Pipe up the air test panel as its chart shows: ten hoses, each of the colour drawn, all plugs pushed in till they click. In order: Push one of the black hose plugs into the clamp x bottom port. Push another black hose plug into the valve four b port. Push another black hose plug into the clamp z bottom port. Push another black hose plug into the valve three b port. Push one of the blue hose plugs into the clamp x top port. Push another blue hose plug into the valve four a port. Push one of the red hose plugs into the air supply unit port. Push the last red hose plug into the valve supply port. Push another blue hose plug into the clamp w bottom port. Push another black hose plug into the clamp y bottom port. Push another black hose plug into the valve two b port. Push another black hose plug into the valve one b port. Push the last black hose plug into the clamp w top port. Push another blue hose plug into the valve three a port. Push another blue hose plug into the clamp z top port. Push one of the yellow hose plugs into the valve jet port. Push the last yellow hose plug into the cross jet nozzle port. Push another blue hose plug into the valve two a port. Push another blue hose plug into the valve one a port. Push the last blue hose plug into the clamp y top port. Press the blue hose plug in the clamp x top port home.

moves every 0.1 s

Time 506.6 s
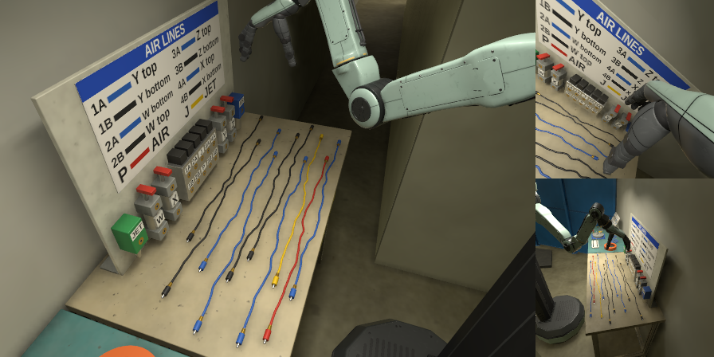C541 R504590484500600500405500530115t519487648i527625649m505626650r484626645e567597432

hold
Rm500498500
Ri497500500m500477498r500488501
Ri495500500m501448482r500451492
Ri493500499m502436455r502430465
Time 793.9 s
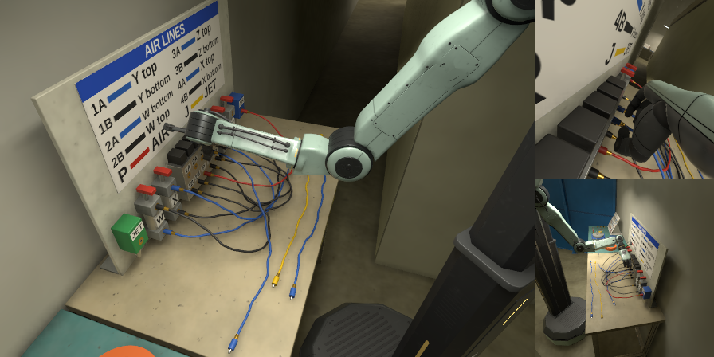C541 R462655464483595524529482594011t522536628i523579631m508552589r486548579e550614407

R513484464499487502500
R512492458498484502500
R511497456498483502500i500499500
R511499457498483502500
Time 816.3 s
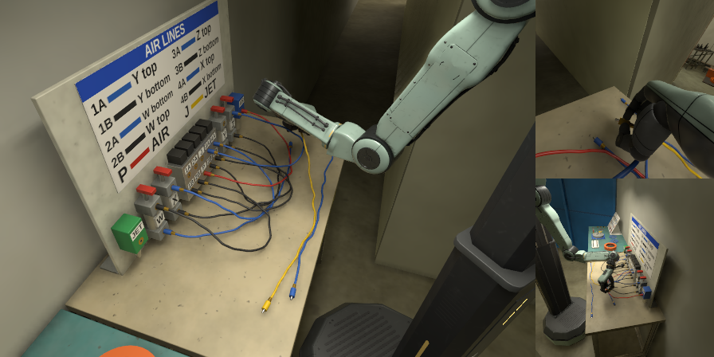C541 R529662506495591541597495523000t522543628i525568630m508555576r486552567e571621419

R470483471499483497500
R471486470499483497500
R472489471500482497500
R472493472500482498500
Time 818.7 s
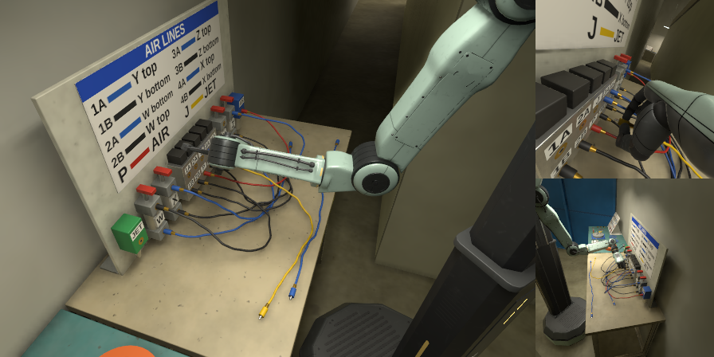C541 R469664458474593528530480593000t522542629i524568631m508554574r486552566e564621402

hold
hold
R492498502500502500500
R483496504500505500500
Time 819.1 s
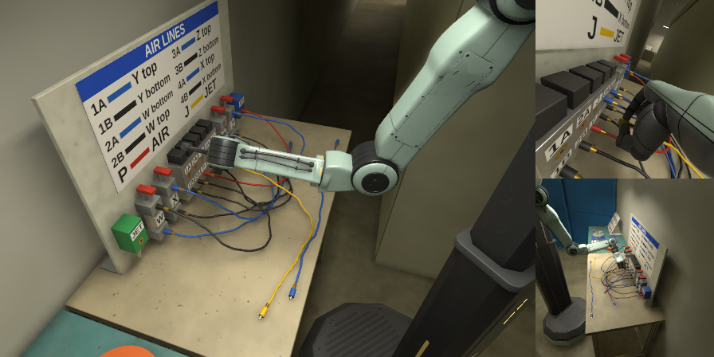C541 R468664458475593528531480593000t522542629i524568631m508555575r486552566e562620402

R480496505500505500500t502512494i502488493m500500501r500500501
R483498505500504499500t502511495i502489494
R488499504
R492498503
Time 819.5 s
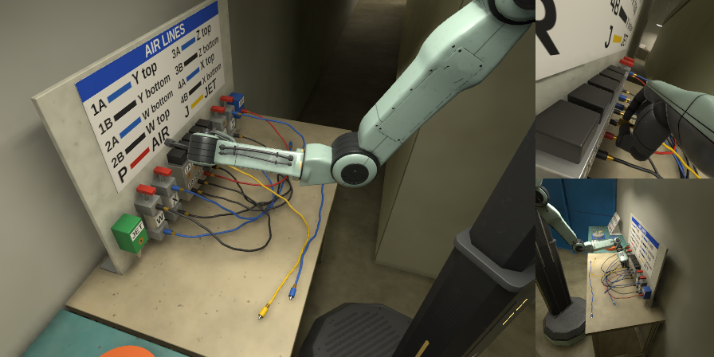C541 R460663460477593530536480591000t522542629i524568631m508555576r486552567e552615404

R493498502
R493499502
hold
R498500500
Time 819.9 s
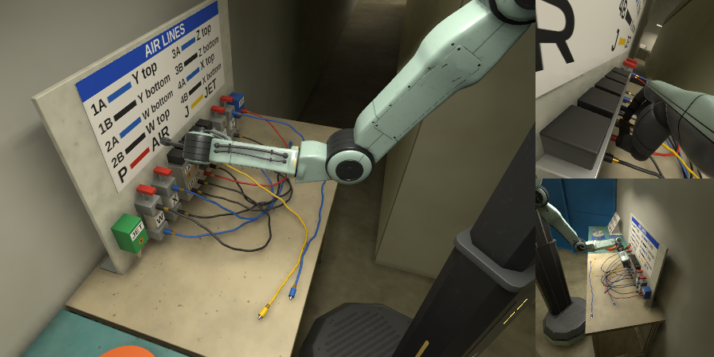C541 R458662461477593530536480591000t522542629i524568631m508555576r486552567e549614404

Rt502513493i503487492
Rt502516492i503485491
Rt503518490i504483489
Rt503520489i502480487
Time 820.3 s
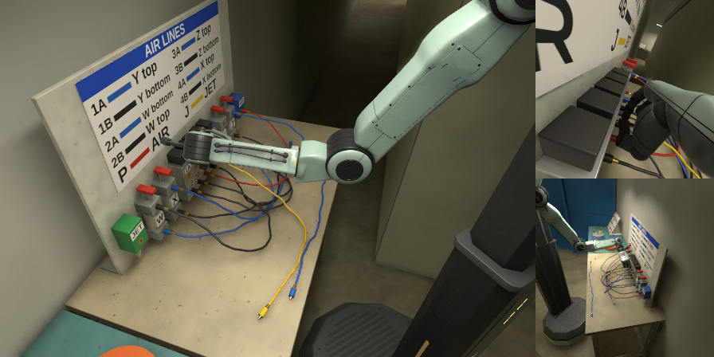C541 R458662461477593530536480591000t522543629i526568632m508555576r486552567e549614404

Rt504522487i503479485
Rt503519489i504481487
Rt504521487i505479485
R498500500499501500500t504522487i505478485
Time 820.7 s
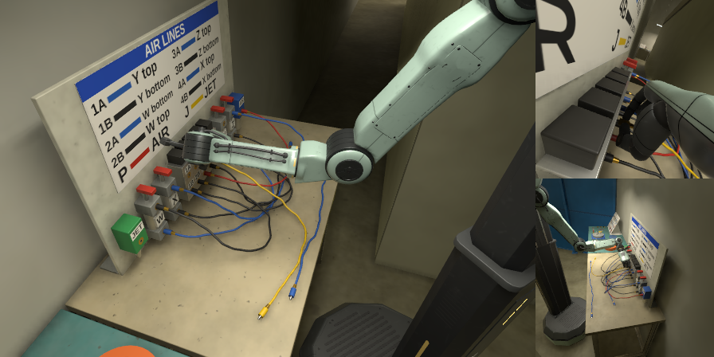C541 R458662461477593530536480591000t522543629i525568631m508555576r486552567e549614404

R495499501499503500500
R493499503500505500500
R491499503500506499500
R491499503500505499500
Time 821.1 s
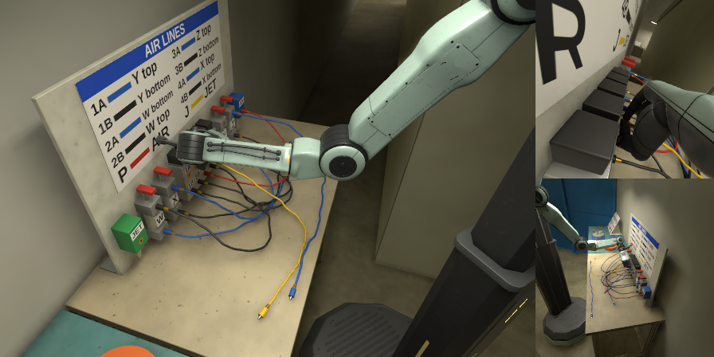C541 R457662461480593530542480588000t521543629i524568632m508555576r486552567e544611405

hold
R493499503
hold
hold
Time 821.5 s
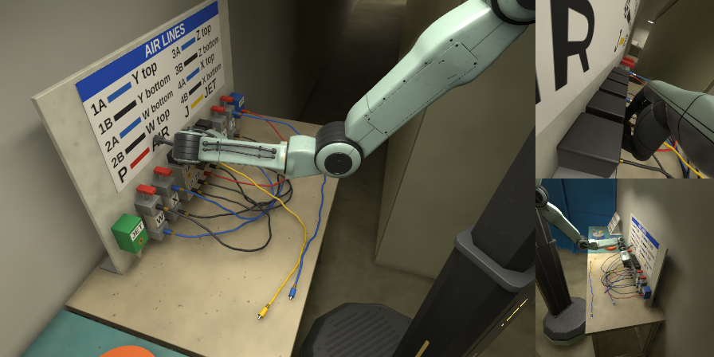C541 R456662461481593531544480588000t520543628i524568632m508555576r486552567e542610405

hold
hold
hold
hold
hold
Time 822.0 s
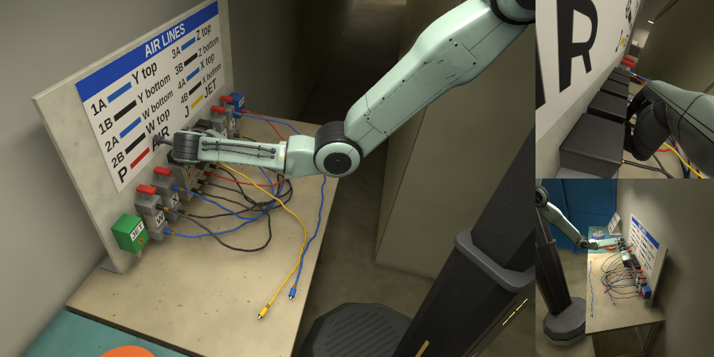C541 R456662461481593531544480588000t520543629i524568632m508555576r486552567e542610405

R494498504500497501500
R492498505500495501500
R493498504500496500500
hold
